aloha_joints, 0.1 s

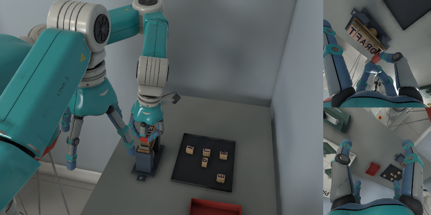R joints 102 10 -47 84 95 -115 6, 349 66 323, 0 0 -100, 0 100 0, 126, tips 0 -73 123, 72 0 123, 0 72 123, -72 0 123. L joints 67 82 -65 133 -83 86 79, 314 301 131, -13 0 -99, 96 23 -13, 18, tips 0 15 123, 99 0 106, 0 -16 123, 17 0 87. Torso joints 404. Camera 644 -274 704, -35 73 -58, 90 44 0
[1.163, 1.424, -1.126, 2.317, -1.443, 1.500, 1.379, 0.14, 0.000, 0.015, 0.123, 0.099, 0.000, 0.106, 0.000, -0.016, 0.123, 0.017, 0.000, 0.087, 1.773, 0.179, -0.820, 1.461, 1.651, -2.010, 0.111, 1.00, 0.000, -0.073, 0.123, 0.072, 0.000, 0.123, 0.000, 0.072, 0.123, -0.072, 0.000, 0.123, 0.404]

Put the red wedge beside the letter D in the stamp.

[1.163, 1.423, -1.125, 2.312, -1.440, 1.499, 1.377, 0.03, 0.000, 0.010, 0.121, 0.098, 0.000, 0.106, 0.000, -0.006, 0.119, 0.017, 0.000, 0.087, 1.773, 0.179, -0.821, 1.461, 1.651, -2.010, 0.110, 1.00, 0.000, -0.073, 0.123, 0.072, 0.000, 0.123, 0.000, 0.072, 0.123, -0.072, 0.000, 0.123, 0.405]
